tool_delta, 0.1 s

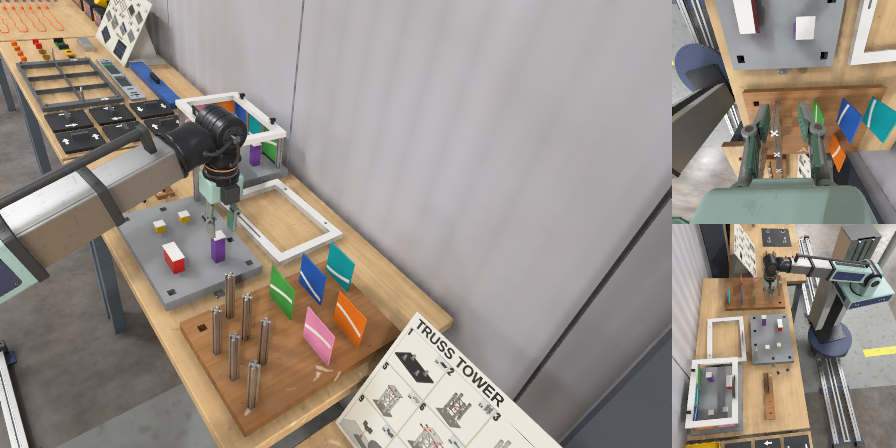R -149 617 734, -1 100 1, 79 0 62, 36. Base. Camera 805, 9 61 78, 99 -15 0

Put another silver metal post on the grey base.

R440483500500499500500 B500500500
